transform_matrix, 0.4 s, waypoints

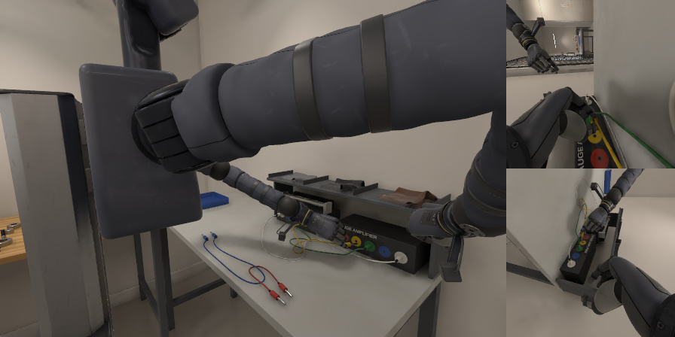R 602 -319 170, 79 0 -62, 0 100 0, 12, tips 14 28 124, 15 66 125, 7 43 74, -10 40 66, -22 39 60. L 622 -48 50, 76 -25 -60, 20 97 -14, 1, tips 12 -35 124, 19 -56 126, 6 -45 63, -10 -43 56, -22 -42 51. Base. Camera -24 -542 432, 51 85 -15, 86 -52 -2
right matrix: -0.616 0.004 0.788 0.602 0.004 1.000 -0.002 -0.319 -0.788 0.001 -0.616 0.170; gripper: 0.012; thumb: 0.014 0.028 0.124; index: 0.015 0.066 0.125; middle: 0.007 0.043 0.074; ring: -0.010 0.040 0.066; little: -0.022 0.039 0.060
left matrix: -0.616 0.201 0.761 0.622 0.013 0.969 -0.246 -0.048 -0.787 -0.142 -0.600 0.050; gripper: 0.001; thumb: 0.012 -0.035 0.124; index: 0.019 -0.056 0.126; middle: 0.006 -0.045 0.063; ring: -0.010 -0.043 0.056; little: -0.022 -0.042 0.051
base: 0.000 0.000 0.000

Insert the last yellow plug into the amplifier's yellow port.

right middle: 0.007 0.044 0.074; ring: -0.010 0.041 0.065; little: -0.021 0.039 0.060
left matrix: -0.619 0.073 0.782 0.619 -0.126 0.974 -0.190 -0.049 -0.776 -0.216 -0.593 0.061; gripper: 0.000; thumb: 0.017 -0.052 0.118; index: 0.019 -0.038 0.119; ring: -0.010 -0.044 0.055; little: -0.021 -0.041 0.051
